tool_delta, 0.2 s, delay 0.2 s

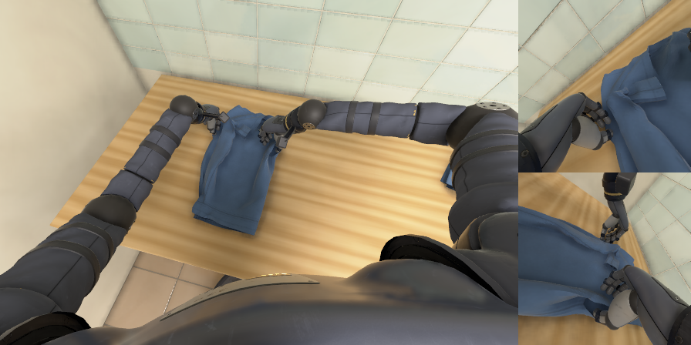R 42 581 439, 0 100 -1, -78 1 62, 36, tips 15 21 124, 21 72 125, 4 73 125, -13 73 122, -27 75 109. L -162 599 525, 0 100 0, -22 0 -98, 8, tips 15 -35 124, 21 -58 125, 4 -58 125, -12 -59 121, -28 -61 109. Base. Head -11 60. Camera 1414, 0 87 50, 100 0 0

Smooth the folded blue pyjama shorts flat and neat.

R499500506500500500501t500500500i500500501m499500500r500500500l500500500 L500501504500500500501t500500499i500498501m500500500r500500500l500500500 B500500500 E500500
